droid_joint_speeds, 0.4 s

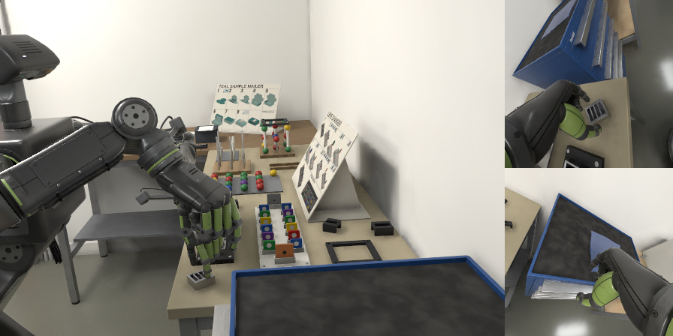R joints 104 72 -81 105 -109 88 -129, 491 -402 240, 1 1 -100, 93 -36 0, 36, tips 15 12 124, 15 81 125, 7 44 74, -10 40 66, -21 39 60. L joints 80 12 -89 99 61 -58 33, 431 -122 42, 0 0 -100, -52 86 0, 36, tips 15 -12 124, 15 -82 125, 6 -44 74, -10 -40 66, -21 -39 60. Torso joints 388. Base. Camera 557 -1056 558, 1 96 -29, 100 -3 -6

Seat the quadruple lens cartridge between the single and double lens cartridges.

[0.00, 0.00, 0.00, 0.00, 0.00, 0.00, 0.01, 0.63, 0.000, 0.000, 0.000, 0.000, 0.000, 0.000, 0.000, 0.000, 0.000, 0.000, 0.000, 0.000, 0.000, 0.000, 0.000, 0.00, 0.01, 0.00, 0.01, 0.00, 0.00, 0.00, 0.63, 0.000, 0.000, 0.000, 0.000, 0.000, 0.000, 0.000, 0.000, 0.000, 0.000, 0.000, 0.000, 0.000, 0.000, 0.000, 0.000, 0.000, 0.000, 0.000]
